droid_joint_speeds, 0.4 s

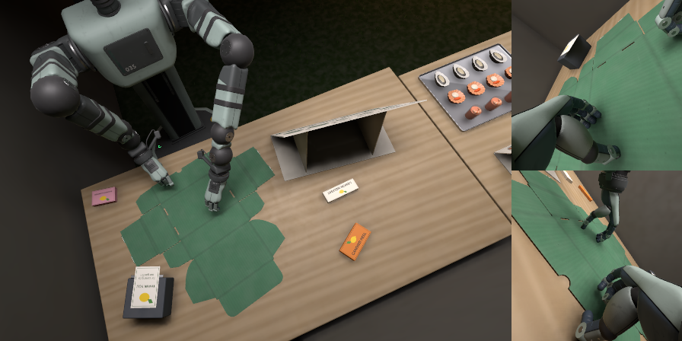R joints 121 -4 15 132 13 55 4, 425 -120 788, 14 3 -99, 97 18 14, 24, tips 13 14 91, 14 64 92, 5 37 62, -8 34 55. L joints 102 11 45 78 15 -4 -63, 579 2 795, 0 0 -100, -65 76 0, 49, tips 13 -9 105, 18 -70 105, 3 -70 106, -10 -71 102. Torso joints 680. Base. Camera 904 51 1732, -34 12 -93, 48 87 -6

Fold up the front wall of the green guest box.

[-0.04, 0.00, -0.01, -0.02, -0.01, 0.02, -0.01, 0.71, 0.000, 0.000, 0.000, 0.000, 0.000, 0.000, 0.000, 0.000, 0.000, 0.000, 0.000, 0.000, 0.00, 0.00, 0.00, 0.00, 0.00, 0.00, 0.00, 0.86, 0.005, -0.058, -0.012, 0.000, 0.035, -0.004, 0.003, 0.018, -0.004, 0.000, 0.000, 0.000, 0.000, 0.000, 0.000, 0.000]
